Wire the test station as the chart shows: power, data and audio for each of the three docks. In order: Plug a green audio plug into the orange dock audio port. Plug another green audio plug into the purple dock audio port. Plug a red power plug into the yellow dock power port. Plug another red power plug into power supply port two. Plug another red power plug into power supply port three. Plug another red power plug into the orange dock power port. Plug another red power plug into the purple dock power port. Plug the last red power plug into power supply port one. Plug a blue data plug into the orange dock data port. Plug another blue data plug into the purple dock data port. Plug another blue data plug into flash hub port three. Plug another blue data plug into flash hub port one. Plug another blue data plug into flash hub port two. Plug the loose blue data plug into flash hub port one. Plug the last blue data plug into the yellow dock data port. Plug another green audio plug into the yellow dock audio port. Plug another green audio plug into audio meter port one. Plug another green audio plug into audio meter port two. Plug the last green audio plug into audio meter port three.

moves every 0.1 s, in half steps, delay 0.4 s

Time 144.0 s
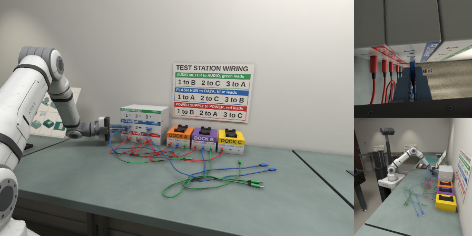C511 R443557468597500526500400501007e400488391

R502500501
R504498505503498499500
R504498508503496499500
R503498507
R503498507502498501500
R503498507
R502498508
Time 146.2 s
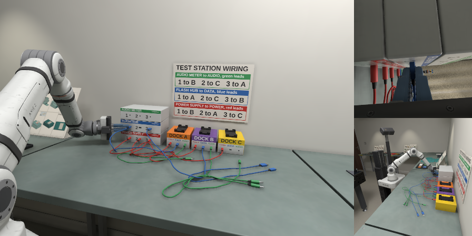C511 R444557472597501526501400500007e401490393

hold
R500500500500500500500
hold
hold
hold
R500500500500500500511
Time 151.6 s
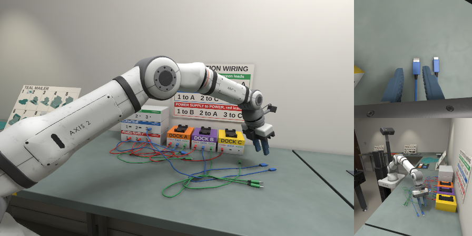C511 R592564419541590518541500409029e490496359

R495522494501508498500
R496536492501512498500
R502546494499512497500
R508544498499508497500
R513534502501504498500
R512520503
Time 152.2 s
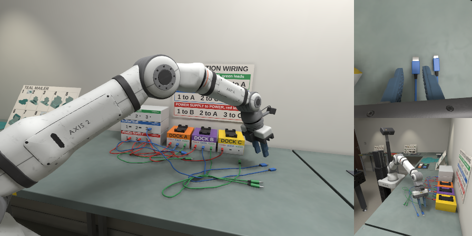C511 R591566419542589517538500407029e490495359

R506512502
hold
hold
R501498498500500500471
hold
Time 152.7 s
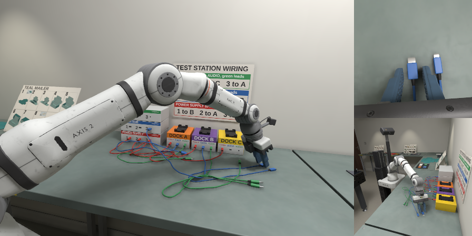C511 R594576418544588515532500405029e492500361

hold
hold
hold
hold
hold
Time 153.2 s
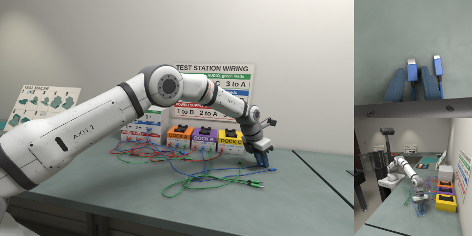C511 R594577418544588515532500405020e492500361

hold
R499488502
R496474502
R485452504
R471434507500498500500
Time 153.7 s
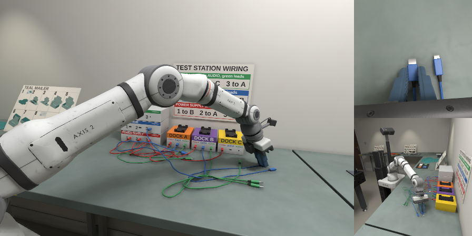C511 R594577418544588515532500405015e492500361

R447428515500492500500
R425434522499488502500
R412446527499484502500
R406458528499480502500
R402468527500478500500
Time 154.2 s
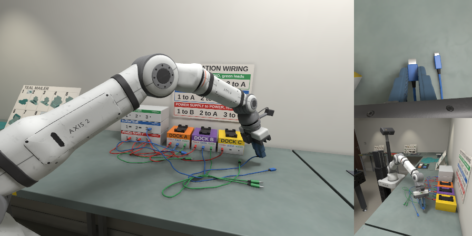C511 R590565420544588516533500406015e489495360

R398476530500478500500
R398482530501478503500
R399484531501478503500
R397486531499480502500
R397490531500480500500
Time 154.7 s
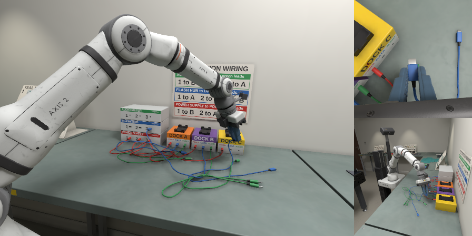C511 R565553427542588523549499413015e473477357

R397494531500478500500
R398494530499478502500
R395494530501478503500
R397496531501478503500
R398496530500478500500
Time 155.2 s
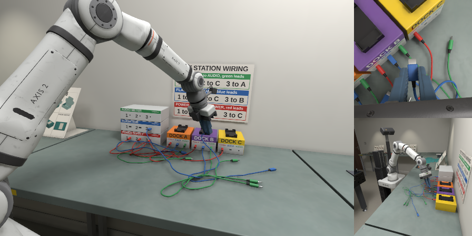C511 R536550436536588530565499424015e457465354

R397498531500478500500
R395498530499478502500
R398498530499478502500
R397496531502478501500
R397496531502478501500
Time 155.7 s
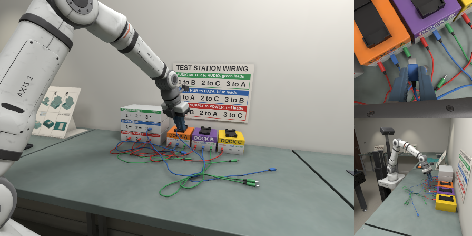C511 R508548445529588537580499439015e445459352

R397498531499478502500
R398504532499478502500
R404510534500480500500
R414516534500480500500
R437528529501482503500
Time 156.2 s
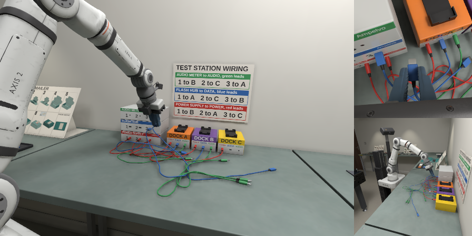C511 R479548453520588542590499457015e435457351

R460534526501486503500
R482530519
R495522511500496500500
hold
R500502500
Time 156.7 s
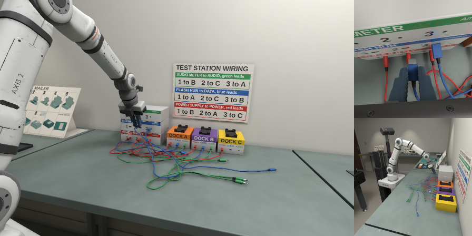C511 R457553462512589544597500474015e429458355

hold
hold
hold
hold
hold
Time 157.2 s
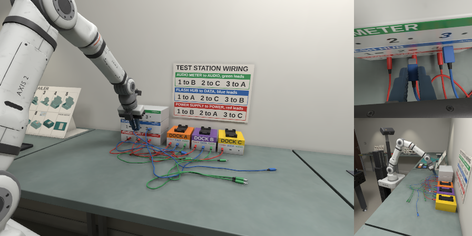C511 R456556464511589545597500477015e429459359

R503498502
R505498506
R504498508
R504498508
R504498508
R504498508
R502500508
R502500508
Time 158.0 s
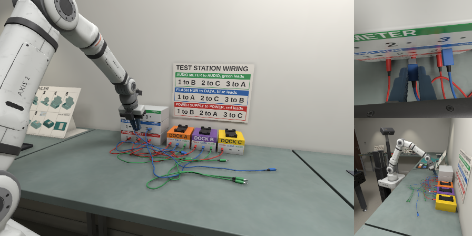C511 R457556465511589544597500477015e430460359

R502500508
R502500508
R502500511
R504500515
R504500515
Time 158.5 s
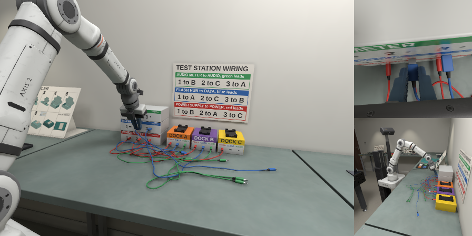C511 R458556468511589545597500477015e430461361

R505500518
R505500521
R505500521
R504500515
hold
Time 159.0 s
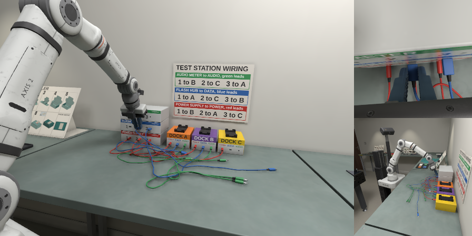C511 R458556469510590543597500477015e431462363

R504500512
R503500507
R501500503
R501500498
hold
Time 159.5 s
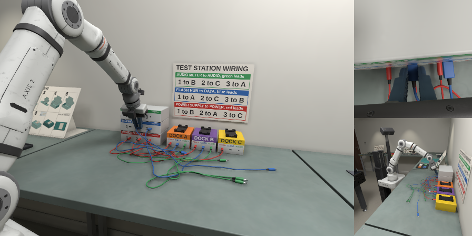C511 R458556470510590543597500477015e431463364

hold
hold
hold
R501500498500502500511
hold
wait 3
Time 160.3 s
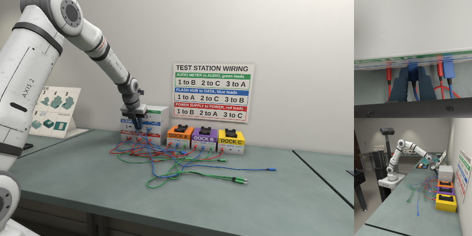C511 R458556470511589545597500477015e431462363

hold
R499494497
R497488493
R501476484
R510462475500504500500
R528462466503514499495
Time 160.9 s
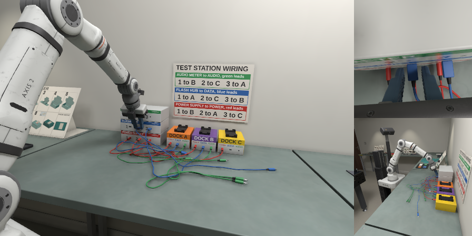C511 R458556470511589545597500476026e431462363

R551474460504524498500
R569490460505536496500
R577498465508546496500
R579502466508552496500
R581504466506554495500
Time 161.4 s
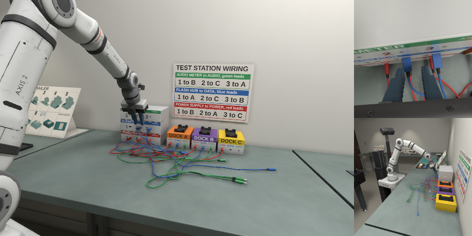C511 R461549464513588545596500472026e430458356

R581508466507554493500
R579510466506554492500
R576514467504556491500
R577518468504556491500
R572528469504554491500
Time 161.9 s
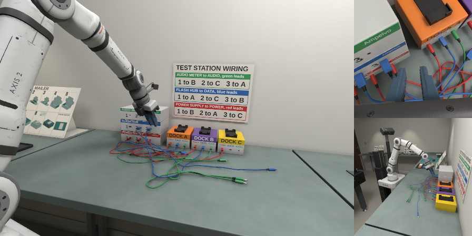C511 R481548454534585540576500435021e432457352

R565534472504552491500
R552538477501548491500
R538538483500538493500
R522530489500526493500
R512520493501516496500
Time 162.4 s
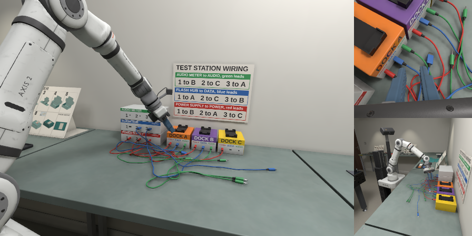C511 R502553445556580521534500406021e437460358

R503512499
R500506500500502500500
hold
hold
hold
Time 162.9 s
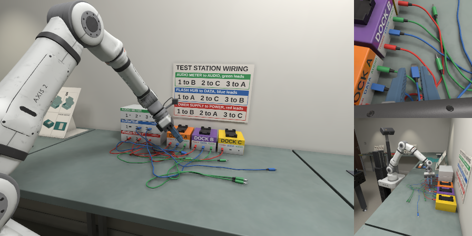C511 R511562441564577502503500400021e441467367

R501504498501498506503
R504510498502496511500
R507520497506494519500
R507528497508492527500
R511536498509490530500
